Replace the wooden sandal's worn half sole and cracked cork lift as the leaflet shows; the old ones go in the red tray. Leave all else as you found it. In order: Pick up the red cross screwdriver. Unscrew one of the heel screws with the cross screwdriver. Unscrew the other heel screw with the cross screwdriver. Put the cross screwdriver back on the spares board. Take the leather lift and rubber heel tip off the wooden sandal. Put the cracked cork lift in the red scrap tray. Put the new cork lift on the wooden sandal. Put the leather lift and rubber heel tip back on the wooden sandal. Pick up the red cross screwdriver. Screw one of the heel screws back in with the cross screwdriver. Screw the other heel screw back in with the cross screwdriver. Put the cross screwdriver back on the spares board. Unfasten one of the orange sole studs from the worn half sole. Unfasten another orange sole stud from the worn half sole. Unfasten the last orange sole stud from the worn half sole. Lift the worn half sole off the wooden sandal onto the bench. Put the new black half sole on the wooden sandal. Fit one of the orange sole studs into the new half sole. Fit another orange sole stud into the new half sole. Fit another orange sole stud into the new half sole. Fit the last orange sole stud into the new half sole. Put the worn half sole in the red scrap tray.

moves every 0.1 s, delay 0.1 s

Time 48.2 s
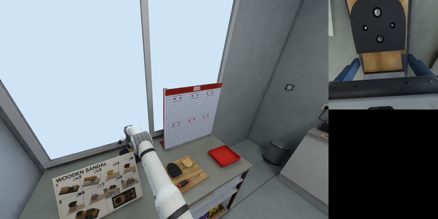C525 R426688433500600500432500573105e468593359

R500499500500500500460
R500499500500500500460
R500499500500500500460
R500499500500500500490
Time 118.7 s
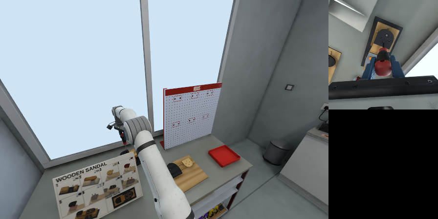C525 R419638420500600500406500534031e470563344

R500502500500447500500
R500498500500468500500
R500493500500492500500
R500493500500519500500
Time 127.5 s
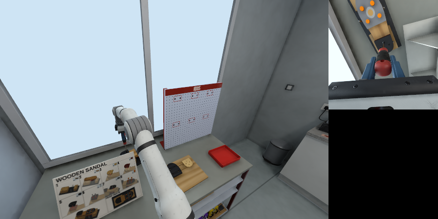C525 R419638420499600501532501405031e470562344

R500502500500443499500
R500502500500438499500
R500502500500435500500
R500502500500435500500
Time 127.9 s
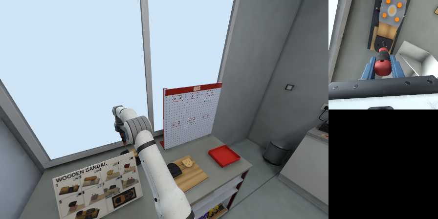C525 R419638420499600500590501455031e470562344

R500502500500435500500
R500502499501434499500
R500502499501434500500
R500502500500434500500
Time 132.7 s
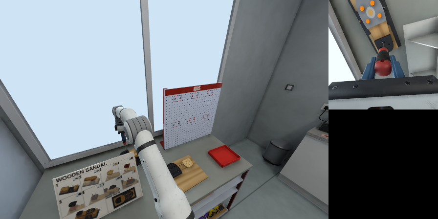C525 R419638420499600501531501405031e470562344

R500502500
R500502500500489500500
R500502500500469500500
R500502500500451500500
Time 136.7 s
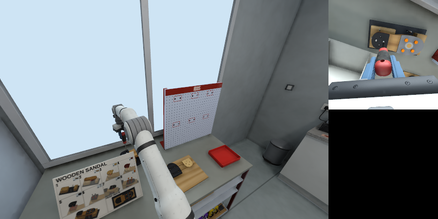C525 R419636420500600499570501572031e470563344

R500499500500564500500
R500499500500564500500
R501500499500564500500
R500499500500565501500
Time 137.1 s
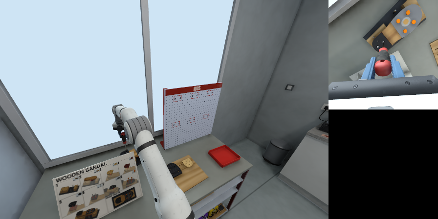C525 R419636420499600500599500490031e470562344

R500499500500565501500
R500499500500562501500
R500499500500556500500
R500501500500542500500
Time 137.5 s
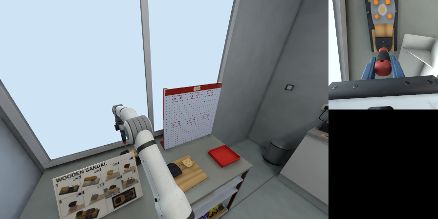C525 R419636420499600501556501417031e471562343

R500504500500522500500
R501506500
R501505499
R500504500
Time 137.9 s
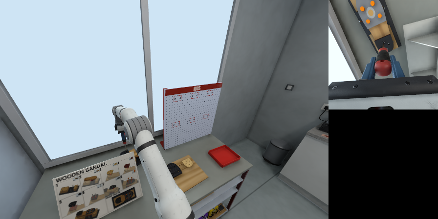C525 R419638420499600501530501405031e470562343

R500502500
hold
hold
R500502500500479500500
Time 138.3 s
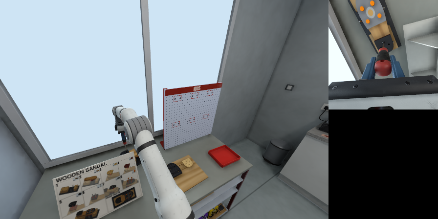C525 R419638420499600501530501405031e470562344

R500502500500458499500
R500502500500443499500
R500502500500438499500
R500502500500435500500
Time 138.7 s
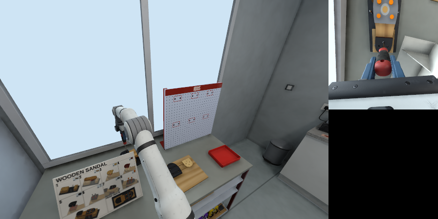C525 R419638420499600500577501437031e470562344

R500502500500434500500
R500502500500434500500
R500502500500435499500
R500502500500435499500
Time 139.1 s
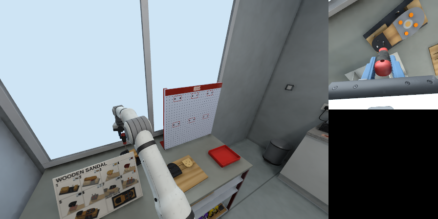C525 R419638420499600499598501521031e470563344

R500502500500435500500
R501502500500434500500
R501502500501434500500
R500502500501435499500
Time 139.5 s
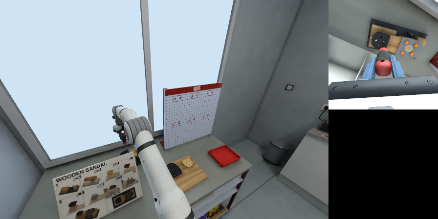C525 R419638420500600499544501590031e470563344

R500502500501435499500
R500502500500435499500
R501502500500435499500
R500502500500435499500
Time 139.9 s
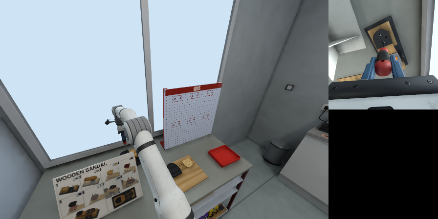C525 R419638420501600500457501591031e470563344

R500502500500435499500
R500502500500435500500
R501502500500435500500
R501502500500438500500
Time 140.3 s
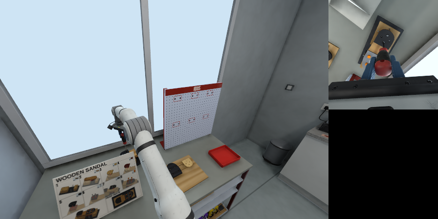C525 R419638420501600501403501523031e470563344

R500502501500446499500
R500502501500466499500
hold
R501502500500497500500
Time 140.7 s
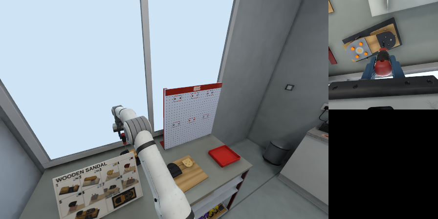C525 R419638420501600501407501463031e470563344

hold
hold
R500494500
R502487499
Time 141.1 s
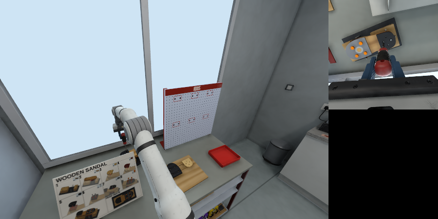C525 R419638420500600501407501462031e470563344

R511481497502504500500
R524482493503508501500
R542493489503512501500
R555506485503514501500
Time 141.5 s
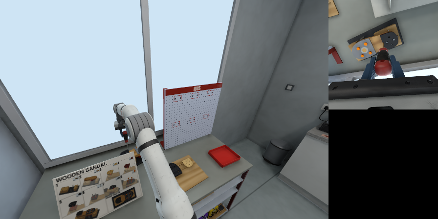C525 R425632418500600503405501469031e474556341

R562514483504517501500
R562515483505519501500
R562514483506521500500
R563515483506522500500
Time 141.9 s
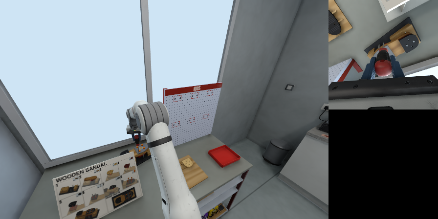C525 R449637412499600510400500493031e487542332

R563515483506523499500
R563515483506523499500
R563514483506524498500
R564514483506524497500
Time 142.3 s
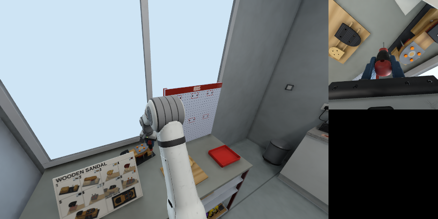C525 R475644405504598518403500525031e498533324

R564514483506524497500
R564515483506524496500
R564515483505524496500
R564515483505523496500
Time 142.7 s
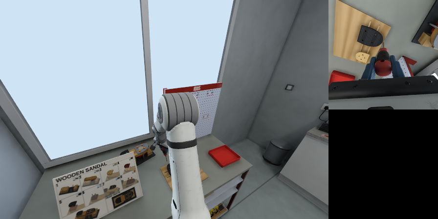C525 R501650398515596523417500556031e506529319

R565514483504521495500
R565514482504520495500
R564514482503519495500
R563515482503517495500
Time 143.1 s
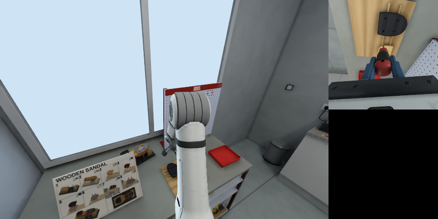C525 R526656391527594523436499577031e513528319

R556513484502514496500
R548511487501511497500
R535511491501507498500
R522515494501504498500
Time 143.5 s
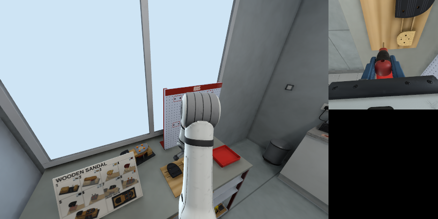C525 R548661385534592519452500587031e521530321

R502522493500502499500
R485527490499501501500
R474529487497500506500
R469532484494499511500
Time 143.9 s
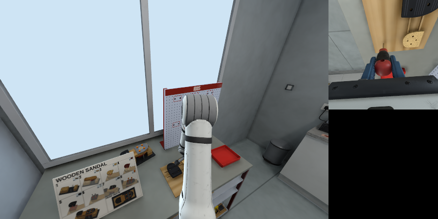C525 R547669382536591519454499589031e523533327

R471537484491500515500
R474540487492500515490
R477544488492500515490
R480544489492500515490
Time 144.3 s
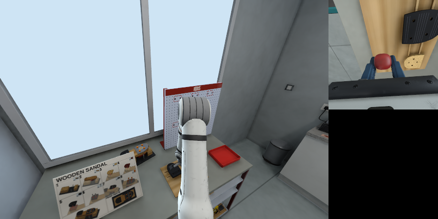C525 R536681376521597511454500589031e521537333

R483543490492500514500
R487541492493500513500
R491534494495500510500
R494527495497500508500
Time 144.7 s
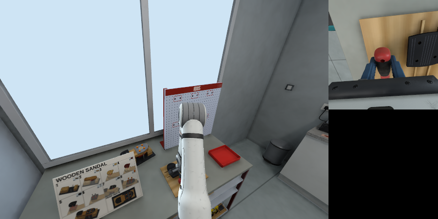C525 R529696373505600502454500589031e523546345

R497520497
R498517497
R498510499
hold
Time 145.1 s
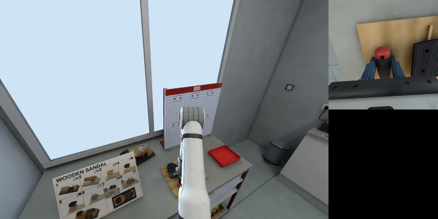C525 R528703372502600502454499589031e525553351

R499505499
hold
hold
R499503499
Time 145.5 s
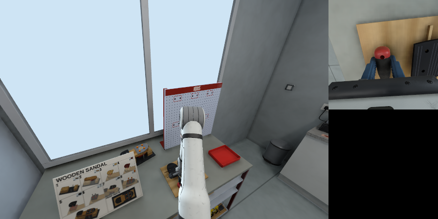C525 R528703372501600502454499589031e525553351

R499501499498500502515
hold
R499501499498500501500
hold
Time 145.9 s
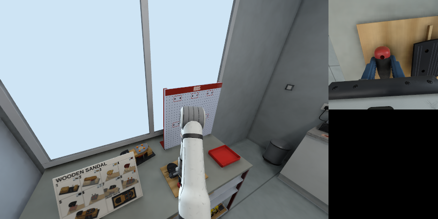C525 R528703372501600502454499589031e525553351

hold
hold
hold
hold
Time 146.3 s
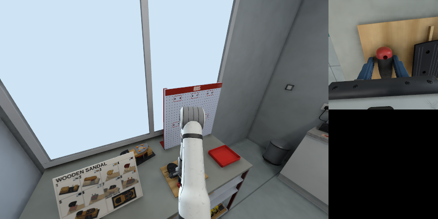C525 R528703371500600500454500589046e525553351

R500498501
R500490501
R498481502500500500540
R490472508500500500540
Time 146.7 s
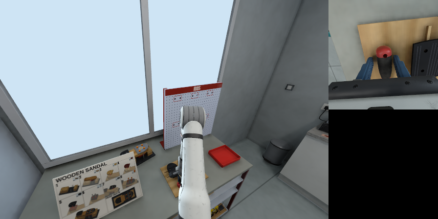C525 R528701371500600500454500589046e525552350

R480470518500499500540
R467475532500498500540
R456482540500498500537
R450486544500498500500
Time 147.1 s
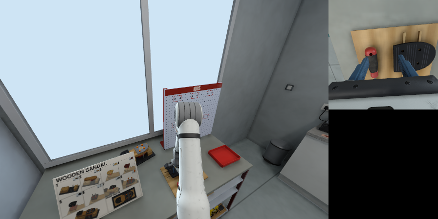C525 R518690381500600500452500588071e519546344

R449487543500498501500
R448486542500498501500
R447486541500498501500
R446485539500497500500
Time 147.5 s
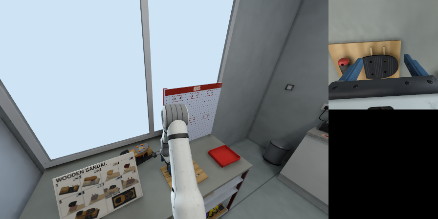C525 R497684398500600500450500587094e507548346

R445485537
R444483535500498501500
R443484532501497501500
R441487529
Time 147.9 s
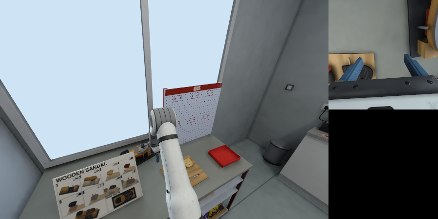C525 R475678412500600499447501585094e496554348

R438490526500497500500
R436492522
R434492516500498501500
R434491507501498501500
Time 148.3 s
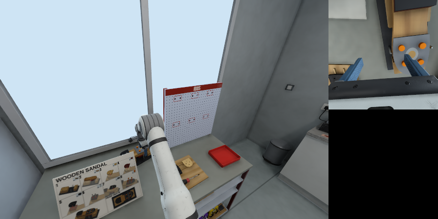C525 R450674422501600499444501583094e483563351

R435491499
R441492492501498500500
R451493488
R466494488500499501500
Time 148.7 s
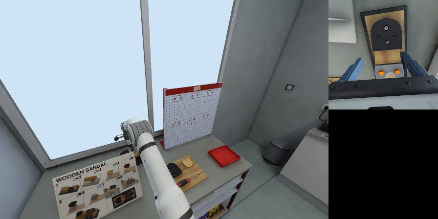C525 R425671421501600500442500582094e471571350

R479496490
R490498495
hold
hold
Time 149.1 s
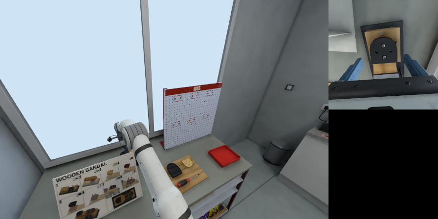C525 R417669418500600500442500581094e466573348

hold
hold
R500507500
R499515500
R499523500
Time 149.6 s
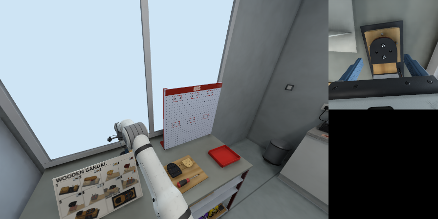C525 R417670418500600500442500581094e465573348

R499525500
R500522499
R500515500
R500508500
